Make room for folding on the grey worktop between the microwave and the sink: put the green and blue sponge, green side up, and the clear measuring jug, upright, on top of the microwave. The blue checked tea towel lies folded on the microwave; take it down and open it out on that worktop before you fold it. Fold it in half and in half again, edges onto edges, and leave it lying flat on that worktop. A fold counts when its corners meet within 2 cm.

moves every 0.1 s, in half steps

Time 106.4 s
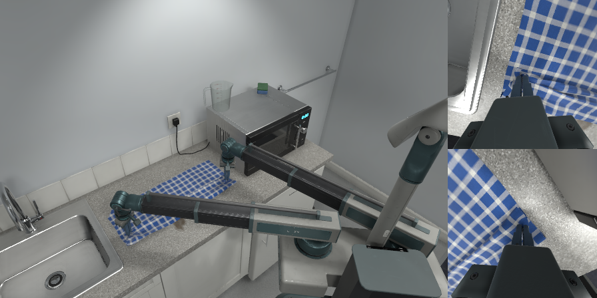C539 R507803551497600504599503488002e530740533 L392803462492599510546495589003e422740453

R503498501494500496500 L496488505515500512500
R504496498495500496500 L498486505515500512500
R502496499495500496500 L498486505513500509500
L501488502507500505500
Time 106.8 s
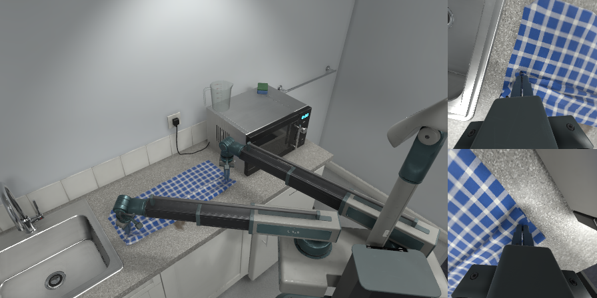C539 R507804551500600500599500488002e528741536 L391802463485597520547489588003e426741448

hold
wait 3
L501494497
R502498499 L501496497
R502500499 L502500499
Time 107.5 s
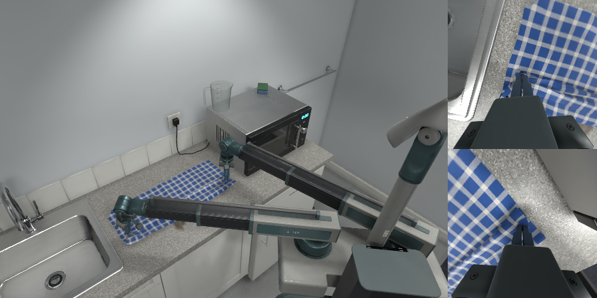C539 R507804551500600500599500488002e528741536 L391802463484597520547489588003e427741447

R502502499 L500502500
R502502499 L500502500
R502496499 L502494499
hold
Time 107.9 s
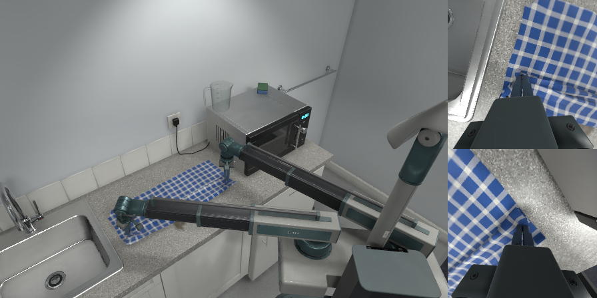C539 R507804551500600500599500488002e528742536 L391802463484597520547489588003e427742447

hold
hold
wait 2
R502496499506500504500 L502494499501500502500
R500494500512500510500 L502492499504500503500
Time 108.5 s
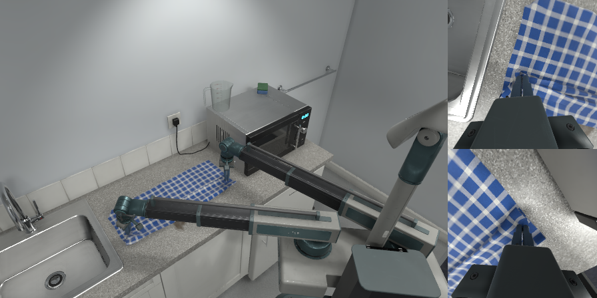C539 R507804551500600501599500488002e528741535 L391802463484597520547489588003e427741447

R501492502516500514500 L502490499506500504500
R501490502519500515500 L500490500507500505500
R500488500518500513500 L502490499505500504500
R502488499514500511500 L502490499504500503500
